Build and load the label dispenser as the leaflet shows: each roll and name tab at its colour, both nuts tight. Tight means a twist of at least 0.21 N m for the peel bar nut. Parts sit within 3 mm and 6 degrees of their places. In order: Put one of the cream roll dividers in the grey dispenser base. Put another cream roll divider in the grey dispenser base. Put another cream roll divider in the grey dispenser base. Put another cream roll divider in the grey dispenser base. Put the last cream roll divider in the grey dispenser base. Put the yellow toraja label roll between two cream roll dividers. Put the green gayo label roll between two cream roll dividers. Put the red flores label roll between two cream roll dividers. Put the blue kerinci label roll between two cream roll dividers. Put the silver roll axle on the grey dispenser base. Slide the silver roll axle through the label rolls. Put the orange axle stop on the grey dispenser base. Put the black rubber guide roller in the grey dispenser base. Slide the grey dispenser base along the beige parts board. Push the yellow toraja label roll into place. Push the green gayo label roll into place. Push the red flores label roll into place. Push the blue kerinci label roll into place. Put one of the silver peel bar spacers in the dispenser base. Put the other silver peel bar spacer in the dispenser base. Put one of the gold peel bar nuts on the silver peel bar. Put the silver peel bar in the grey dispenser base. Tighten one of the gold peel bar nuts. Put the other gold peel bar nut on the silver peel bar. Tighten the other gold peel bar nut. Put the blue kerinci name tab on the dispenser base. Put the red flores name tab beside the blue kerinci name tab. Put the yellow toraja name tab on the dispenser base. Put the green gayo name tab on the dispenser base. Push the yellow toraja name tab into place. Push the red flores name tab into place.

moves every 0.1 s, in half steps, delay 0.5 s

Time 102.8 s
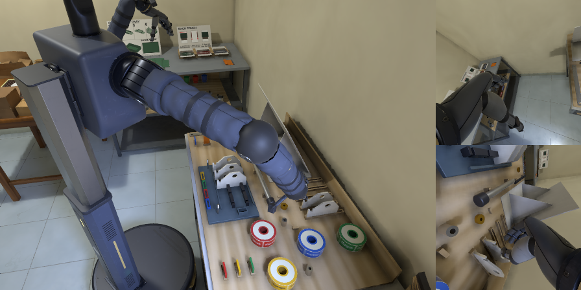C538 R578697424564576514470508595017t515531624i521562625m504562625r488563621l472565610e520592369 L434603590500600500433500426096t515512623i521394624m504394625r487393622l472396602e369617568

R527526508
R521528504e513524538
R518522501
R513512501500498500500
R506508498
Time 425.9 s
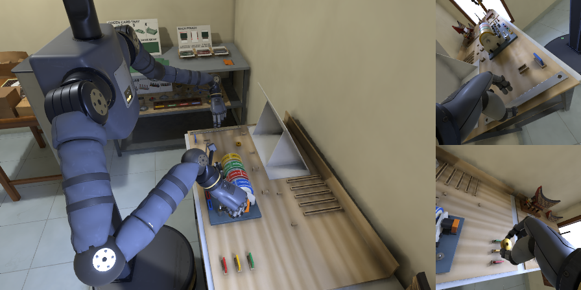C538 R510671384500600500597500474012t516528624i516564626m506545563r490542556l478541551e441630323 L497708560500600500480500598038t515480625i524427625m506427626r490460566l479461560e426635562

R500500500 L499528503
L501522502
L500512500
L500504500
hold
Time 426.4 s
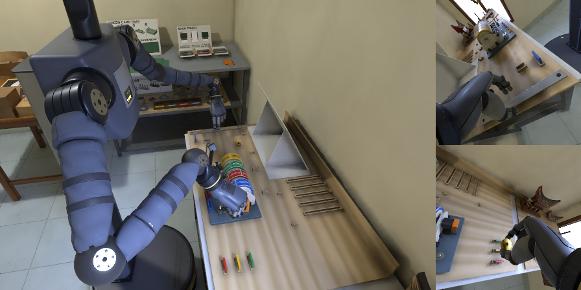C538 R510671384500600500597500474012t516528624i516564626m506545563r490542556l478541551e441630323 L496711560500600500480500598038t515480625i524427625m506427626r490460566l479461560e426636561

hold
hold
hold
hold
hold
hold
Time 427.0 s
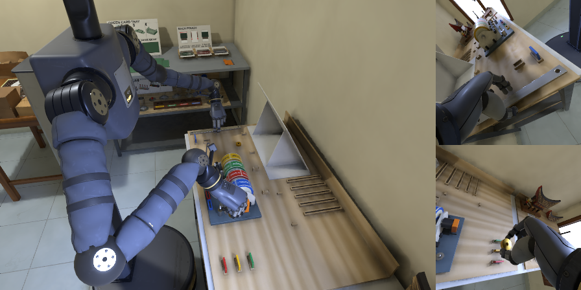C538 R510672384500600500597500474012t516528624i516564626m506545563r490542556l478541551e441630323 L496715560500600500480500598038t515480625i524427625m506427626r490460566l479461560e428637559

L498500501
L499502503
L501504502
L502504499
L499504498
L498504501
L498506501
L500506500
hold
L500500500
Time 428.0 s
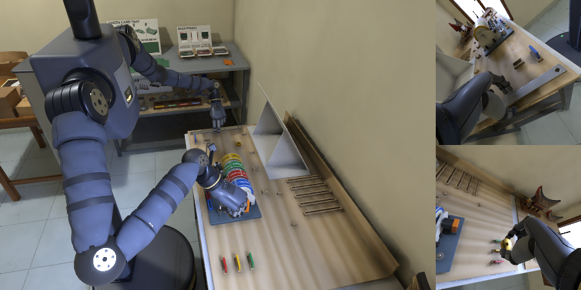C538 R510672384500600500597500474012t516528624i516564626m506545563r490542556l478541551e441630323 L496716560500600500480500598038t515480625i524427625m506427626r490460566l479461560e429637559

hold
hold
hold
hold
Lm500499500
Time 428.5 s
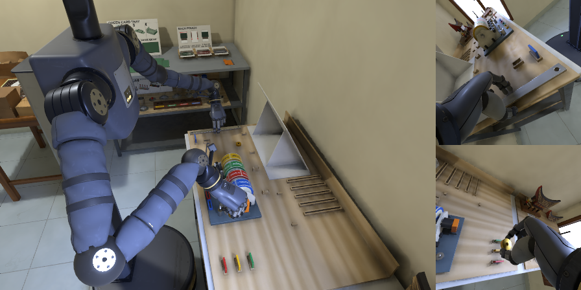C538 R510671384500600500597500474012t516528624i516564626m506545563r490542556l478541551e441630323 L496717560500600500480500598038t515480625i524427625m506427625r490460566l479461560e429638558

Lt500494500i500504501m500505500
L499500498i500504500
Lt500494500i500505500m500505500
Lt500495500i500506500m500506500
Lt500495500i500505500m500505500
L500502500t500495500i500506500m500506500
Lt500495500i500506500m500500499
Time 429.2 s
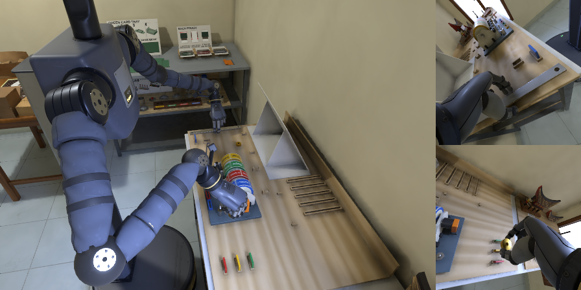C538 R510671384500600500597500474012t516528624i516564626m506545563r490542556l478541551e441630323 L496717560500600500480500598034t515477625i524428626m506429626r490460566l479461560e429638558

Li500506500
Lt500493498i499502499m500504499
Lt501484495i498506497m500508498r500500498l500499498
Lt502477491i498510496m499512496r500500497l501500497
Lt502476491i498511496r500500497l501500497
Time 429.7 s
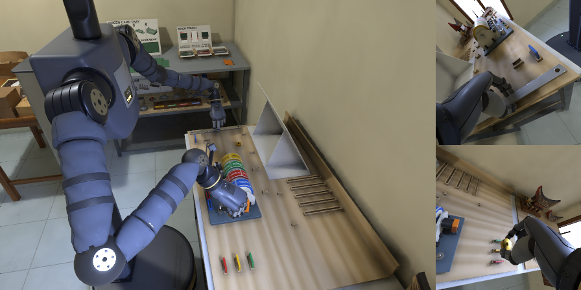C538 R510671384500600500597500474012t516528624i516564626m506545563r490542556l478541551e441630323 L496717560500600500480500598020t515471625i524436626m506436626r490460566l479461560e429638558

Li499512496m499512495r500500497l501500497
L499504498r500500497
Lr500500497l500500498
Lr500500497l500500498
hold
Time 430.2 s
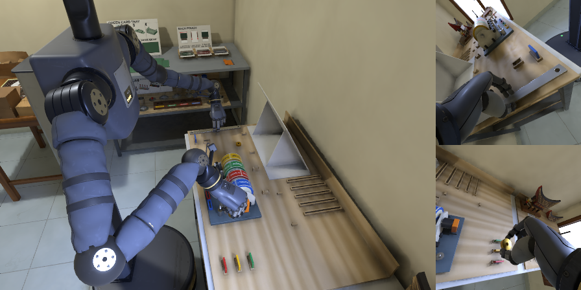C538 R510671384500600500597500474012t516528624i516564626m506545563r490542556l478541551e441630323 L496717560500600500480500598017t515469624i524437625m506437625r490460564l479461557e429638558

Lr500499497l500499498
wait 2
L499496498r500499499l500499499
L499494498
L499490498
L497488499t502484494i498505498m500508497r499499499l500499499
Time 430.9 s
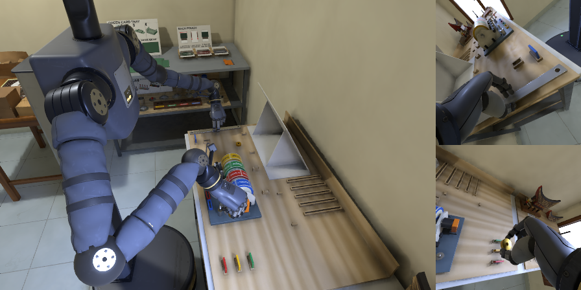C538 R510671384500600500597500474012t516528624i516564626m506545563r490542556l478541551e441630323 L496717560500600500480500598016t515469624i524438625m506438625r490459558l479460553e429638558

L501482502t502483493i498505498m500509496
L501480502
L500482500t502485494
L500484500i500501500r500499500
L500490500
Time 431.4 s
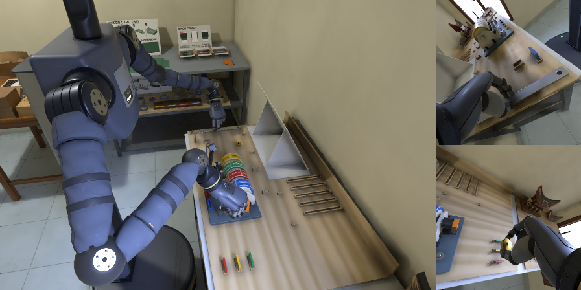C538 R510672384500600500597500474012t516528624i516564626m506545563r490542556l478541551e441630323 L496715560500600500480500598007t515463623i524443624m506440624r490458557l479459551e428637559

hold
hold
hold
hold
L500500500
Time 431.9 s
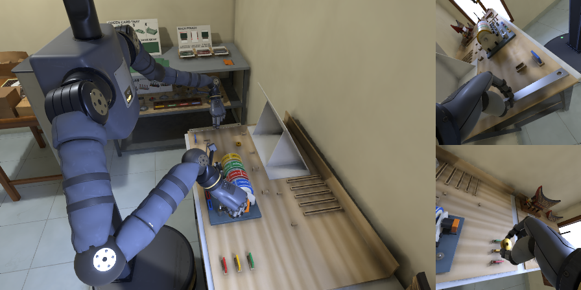C538 R510671384500600500597500474012t516528624i516564626m506545563r490542556l478541551e441630323 L496711560500600500480500598003t516460622i522447622m507437626r490457556l479458551e426636561

L499504498
L500508496
L500510496
L501510497
L501510497
L501508497
L499506498
L500506500
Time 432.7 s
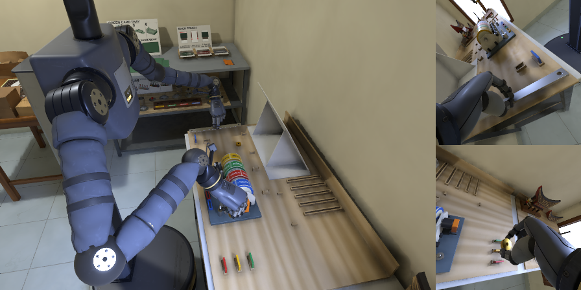C538 R510671384500600500597500474012t516528624i516564626m506545563r490542556l478541551e441630323 L496712560500600500480500598003t516460622i522448622m507437626r490457556l479458551e426636560

L500506500
Rt500512497 L500504500
L500498500
hold
hold
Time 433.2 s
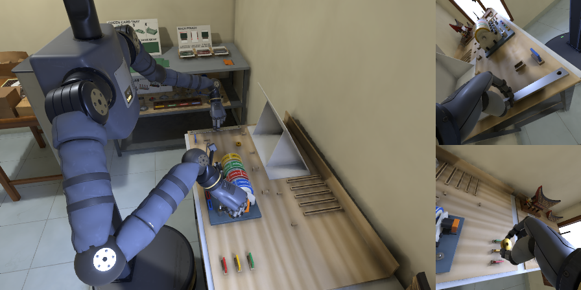C538 R510672384500600500597500474012t516528624i516564626m506545563r490542556l478541551e441630323 L496714559500600500480500598003t516460622i522448622m507437626r490457556l479458551e427637559

L500500500
hold
hold
hold
Rt503511497 Lt501493497i501496501m499508496r500501501l500501501
